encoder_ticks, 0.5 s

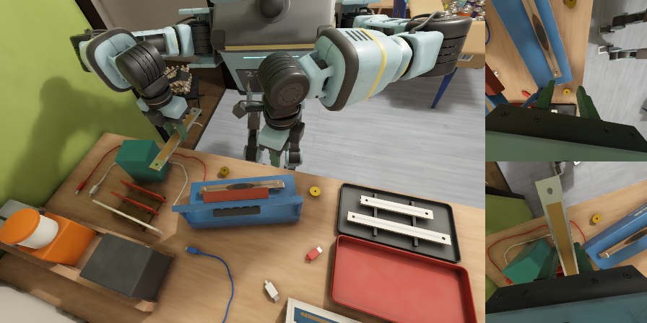R joints 143 49 -90 109 -71 100 -104, 467 -233 172, 0 0 -100, 25 97 0, 31. L joints 144 17 -95 84 -68 95 -44, 521 49 175, 0 1 -100, -93 36 1, 42. Torso joints 344. Camera 841 56 624, -54 -17 -82, -14 98 -11
3676,2606,1022,3287,1238,3191,862,31,3690,2237,968,3002,1271,3123,1549,42,344

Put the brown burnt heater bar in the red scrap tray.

3670,2651,1042,3313,1236,3210,668,20,3672,2106,937,2877,1270,3083,1747,42,343
